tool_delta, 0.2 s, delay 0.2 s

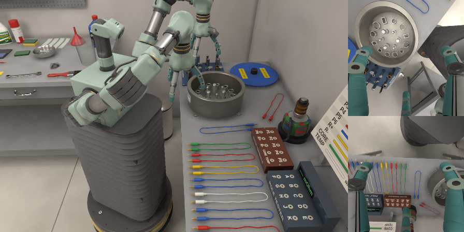R 16 544 853, 0 100 0, 45 0 89, 142, tips 0 -82 147, 71 41 147, -71 41 147. L 115 547 1152, 0 100 0, -45 0 -89, 142, tips 0 82 147, 71 -41 147, -71 -41 147. Base. Camera 1707, -2 63 78, 100 2 0

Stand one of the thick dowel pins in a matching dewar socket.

R500499500500500500500 L493483506500500497497t500496500i496501500m504501500 B500500500
